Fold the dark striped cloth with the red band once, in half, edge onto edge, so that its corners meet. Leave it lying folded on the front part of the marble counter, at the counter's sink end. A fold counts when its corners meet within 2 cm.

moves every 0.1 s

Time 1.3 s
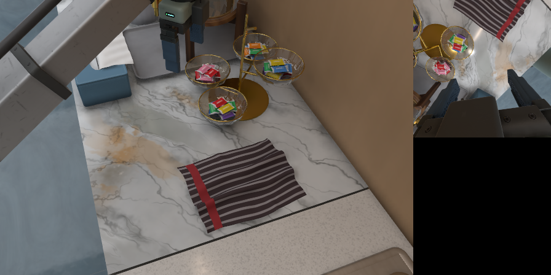C550 R488620406500600500457500410094e470573391

R500500500500500500468
R502503493500495500500
R505507483500488500500
R509514471500484500500
R513522460500483500500
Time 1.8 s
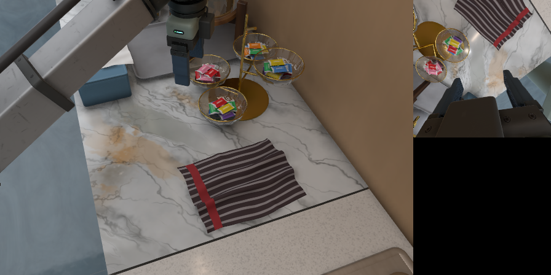C550 R491625397500600500475500403075e472576385

R514529456500483500500
R513534456500482500500
R512537460500482500500
R511540462500483500500
R509542467499483499500
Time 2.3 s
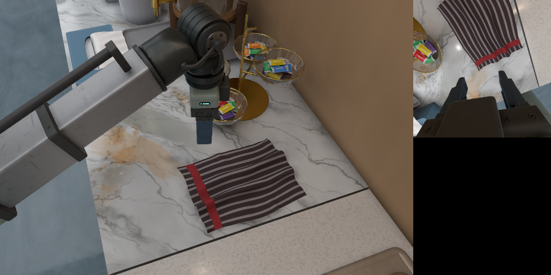C550 R497645374500600501508501400062e477593363

R508545469499483499500
R507543474500483500500
R506539479500482500500
R503531485500482500500
R502523489500483500500
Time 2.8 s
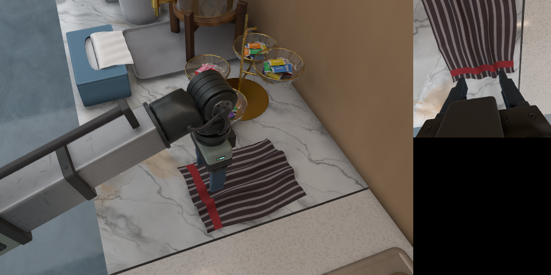C550 R500665363500600500537500407062e479613352

R501514494500487499500
hold
R500500500
hold
hold
R504511501
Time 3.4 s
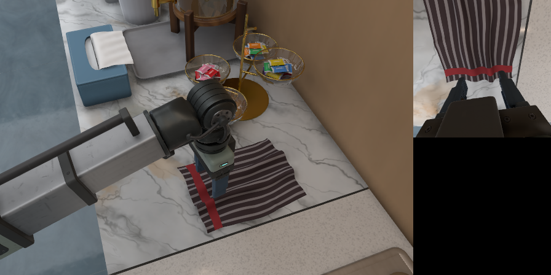C550 R501668361500600500547500412062e478616350

R509529503
R510536503
R507531502
R503521501
R502513500500499500532
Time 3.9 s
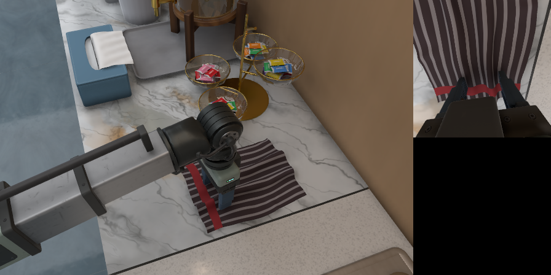C550 R504683362500600500547500412062e482629351

R496507500
R489502500500501500500
R477503500
R466503500
R459503500500501501500
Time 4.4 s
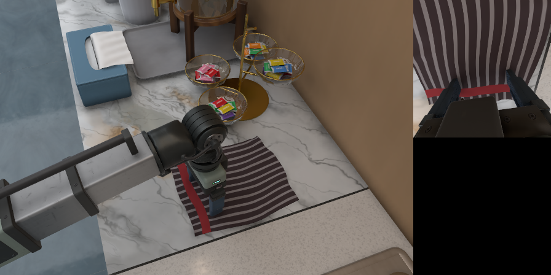C550 R496685363501600500547500412093e473630351

R457503499
R456503500500501500500
R457503500500502500500
R462503500
R468503500
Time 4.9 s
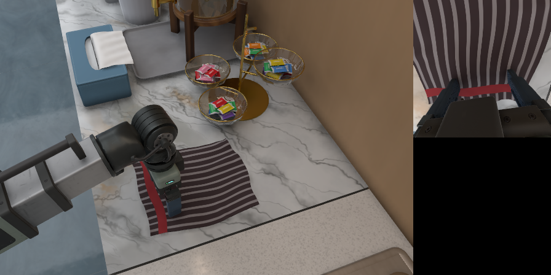C550 R473685363501600500545500411093e452630350

R477503499500501501500
R483503500
R490503500
R495503500500501500500
hold
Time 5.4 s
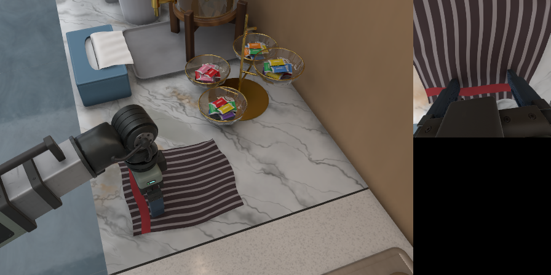C550 R466685363500600500544500410093e445631349

hold
R500501500
R500496500500499500500
R503488501500497500490
R515475503500493500460
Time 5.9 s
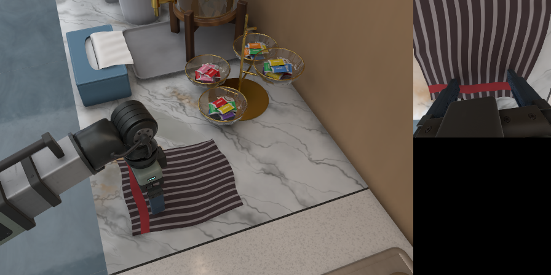C550 R467681363500600500547500412094e446628349

R529467507500488500460
R539472510500486500460
R546480512500485500460
R549488513500485500460
R550494513499485500500
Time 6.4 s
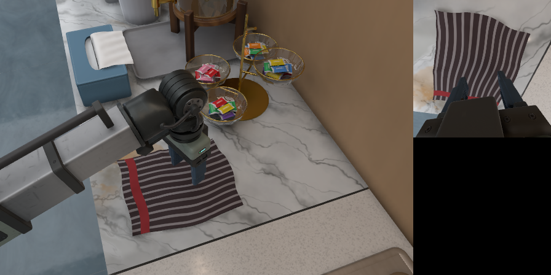C550 R491669369500600500569500427054e467617356

R550499512499485500500
R550501512500485500500
R540502510500485500500
R528502507500487500500
R514502504500492499500
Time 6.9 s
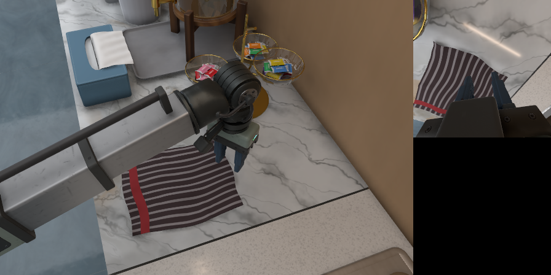C550 R512669374499600500585500448036e490616362

R504501501
hold
R500500500
R499502501500498500500
R497510505500484500500
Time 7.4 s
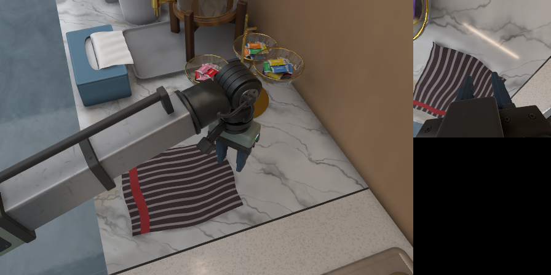C550 R512671375500600500588500453036e490617363

R494519510500470500500
R494523510500464500500
R496524507500463500500
R498521504500463501500
R499516502500465500500
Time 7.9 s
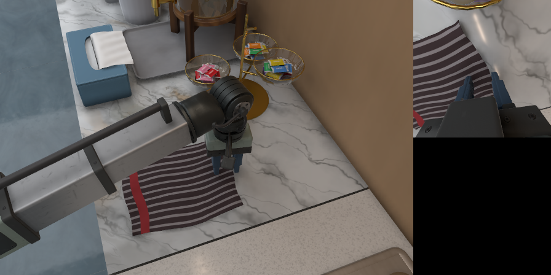C550 R510683378500600500598500520036e488627366

R500511501500478500500
R500506500500493500470
hold
hold
hold
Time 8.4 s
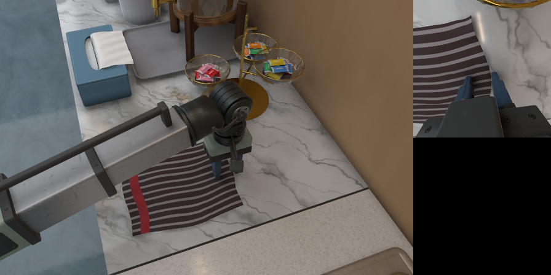C550 R510685379500600500595500532032e488630366

hold
hold
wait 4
R500502500500500500497
hold
R500501500500501500504
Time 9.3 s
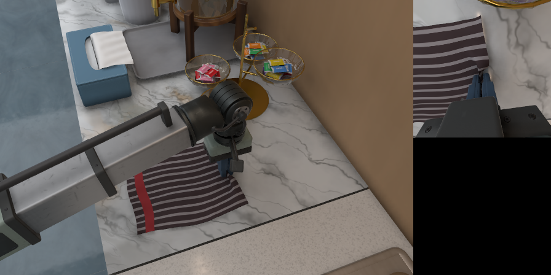C550 R510685379500600500594500533007e488630366

hold
hold
R500502500
hold
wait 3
R499497499
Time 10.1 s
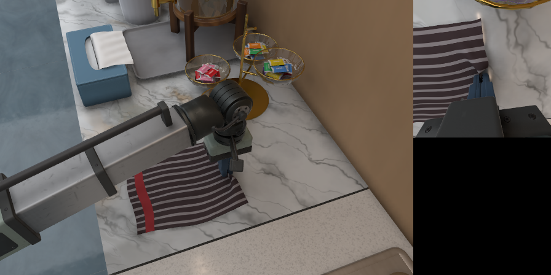C550 R510684379500600500595500532005e488629366

R498489499
R496480499
R493473498
R487468496
R481466494
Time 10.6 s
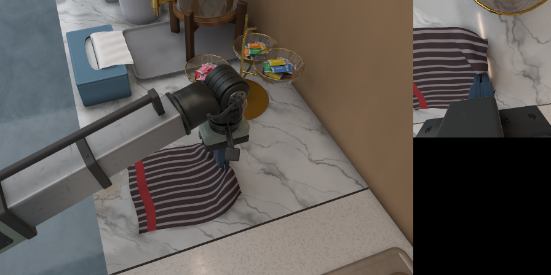C550 R506672378500600500595500532003e485619365

R475468492
R471473491
R468480490
R465485489500501500500
R462492488
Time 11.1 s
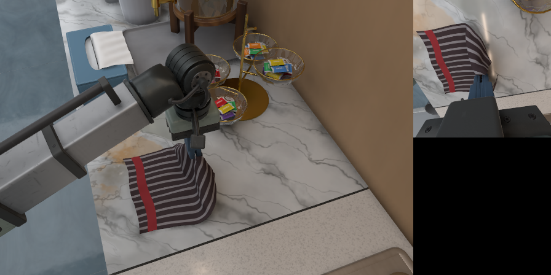C550 R490659372501600500595500531003e469608360

R462499488
R461506488
R464513489
R466520489
R471524491500501501500
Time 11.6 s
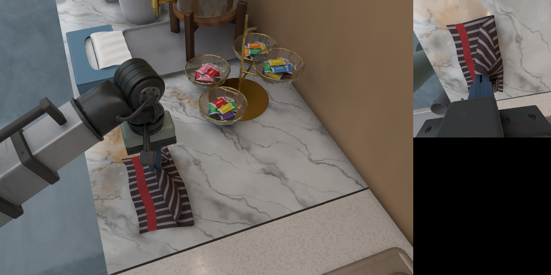C550 R469663366501600500595499531003e449613353

R477524493
R485520496
R493512498
hold
hold
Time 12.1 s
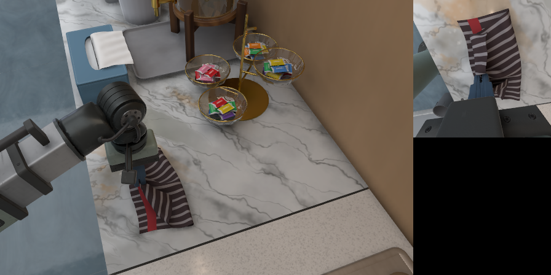C550 R462672364500600500595500530003e442620350

hold
R500501500
R500509500
R500517500
R499520499
R499518499
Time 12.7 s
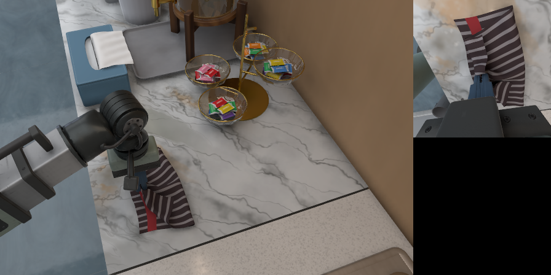C550 R462678364500600500595500530003e442625350

R500515500
R500511500500500500527
R500506500
R500502500
hold
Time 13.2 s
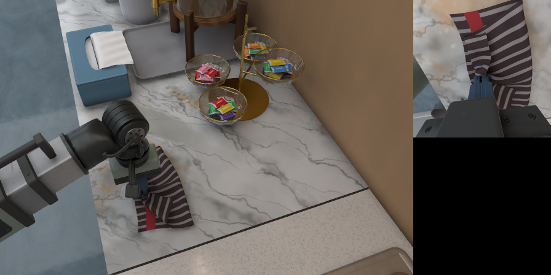C550 R462683364500600500595500530007e442629350

hold
hold
hold
hold
hold
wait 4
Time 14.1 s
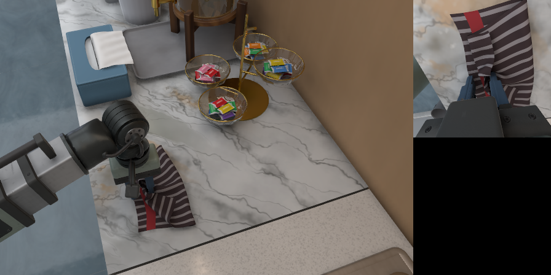C550 R462683364500600500595500530030e442629350

R500496500
R500492500500502500500
R501487501500513500500
R502483501500526500482
R503482501500534500500
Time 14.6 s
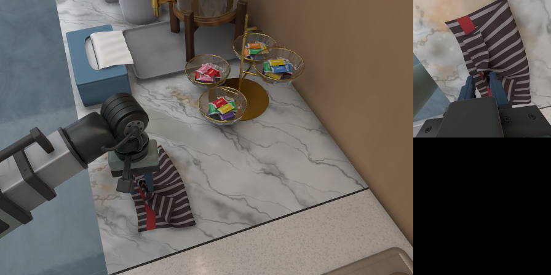C550 R462678364500600500599500510030e442625350

R504483501500538500500
R506484502500539500500
R509485503500541500500
R512487504500540500500
R513490504500539500500
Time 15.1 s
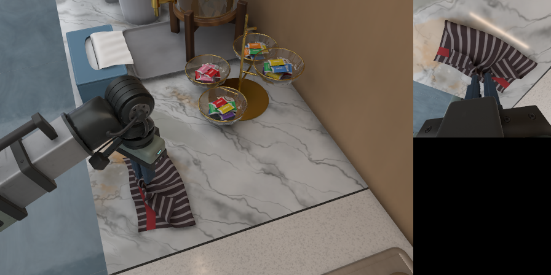C550 R467669365500600500580500440012e446617352

R512494504500540500500
R509497503500537500500
R505499501500523500500
hold
hold
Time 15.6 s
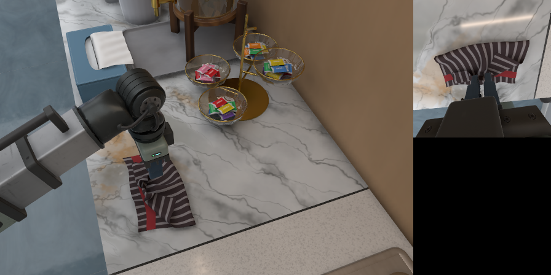C550 R471667366500600500540500408012e450616353

hold
R504519500500503500500
R507536499500506500500
R506536499500507500500
R503526499500507500500
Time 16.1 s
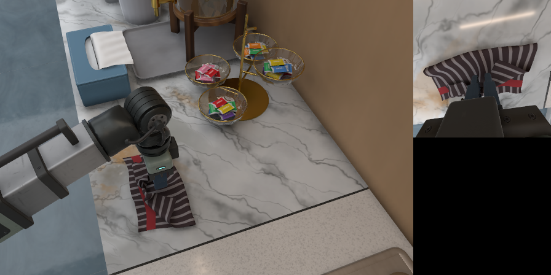C550 R473679366500600500534500406012e452625353

R501518500500505500500
R501511500500503500540
R500505500500501500540
R500501500500500500540
R500500500500500500540
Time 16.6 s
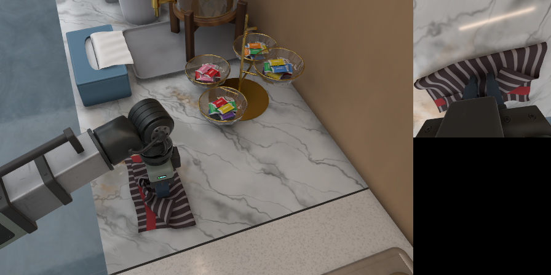C550 R473684366500600500528500404020e452630353

R500500500500500500540
R500500500500500500540
R500500500500500500540
R500500500500500500540
R500500500500500500534
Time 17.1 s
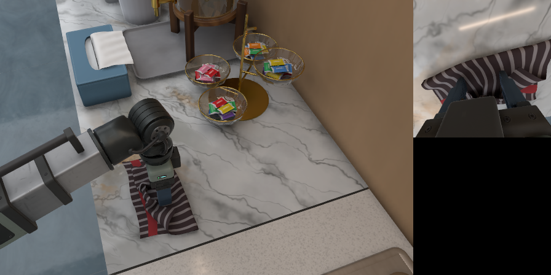C550 R473684366500600500528500404065e452630353

hold
hold
hold
hold
R498498499
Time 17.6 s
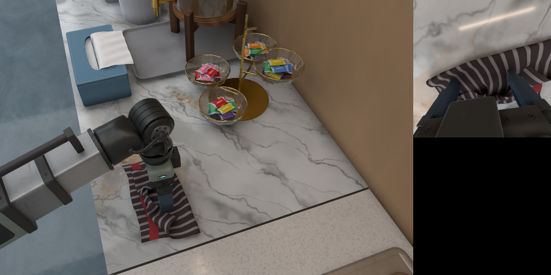C550 R473684366500600500528500404094e452630353

R495495498
R489493497
R484491496
R480492494
R480494494
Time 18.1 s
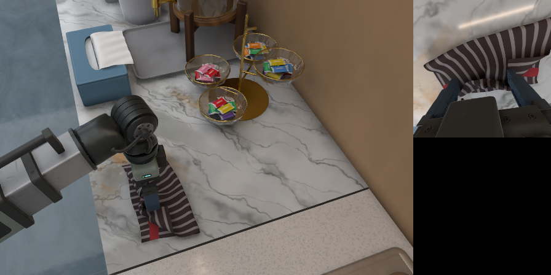C550 R466680364500600500528500404094e446627351

R480492494
R482487495
R488477497
R494468498
R501465501500498500500
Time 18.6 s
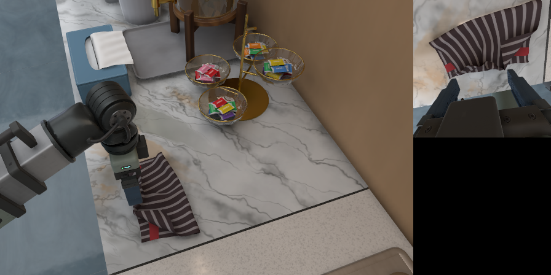C550 R458668362500600500529500404094e438619348

R506464504500496500500
R514468510500495500500
R520473514500495500500
R520483514500496500500
R516491511500496500500
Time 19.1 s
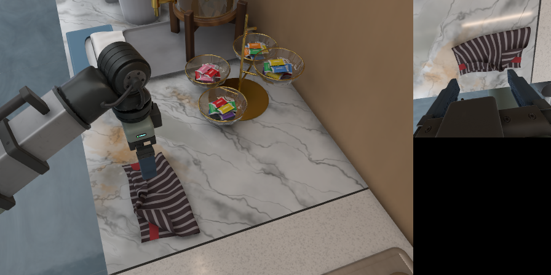C550 R466654367500600500536500407094e446605354

R508497506
R503500502500499500500
R500500500
hold
R500502498500500500460
